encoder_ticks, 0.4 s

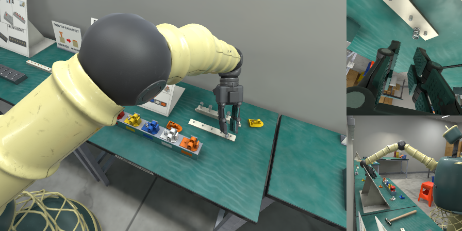R joints 124 19 14 71 -50 -91 -33, 820 -445 74, -44 -46 -77, 74 -68 -1, 24. Torso joints 465. Base. Camera 377 -571 637, 48 42 -77, 67 -74 1
3463,2259,2211,2852,1477,1017,1674,24,465,0,0,2048

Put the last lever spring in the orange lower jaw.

3446,2259,2211,2831,1479,1015,1681,24,465,0,0,2048
